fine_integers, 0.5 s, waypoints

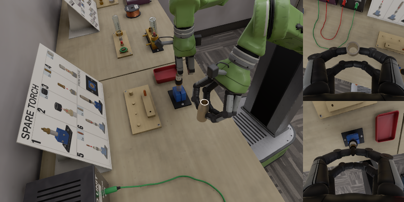R 518 -15 144, 0 0 -100, -44 -90 0, 5, tips 18 -11 130, 18 10 130, -18 6 129, -18 -6 129. L 596 205 195, 56 1 -83, 2 -100 0, 20, tips 19 17 131, 18 -20 131, -18 -5 131, -18 5 131. Base. Camera 828 455 640, -22 -62 -75, -88 46 -12
51763,-1465,14394,30587,-7008,29,493,1821,-1078,13033,1842,1015,13050,-1842,585,12883,-1842,-599,12899,59559,20492,19498,-29962,-247,-9118,2037,1900,1653,13076,1842,-1984,13096,-1842,-503,13075,-1842,533,13114,0,0,0

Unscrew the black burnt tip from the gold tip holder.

51918,-3310,14444,30130,8811,-81,31,1828,-278,12527,1842,-281,12305,-1842,-327,12349,-1842,321,12361,59581,20464,19509,-29959,-247,-9120,527,1879,851,12586,2342,-785,12499,-1842,695,12362,-1842,-671,12400,-4,2,1
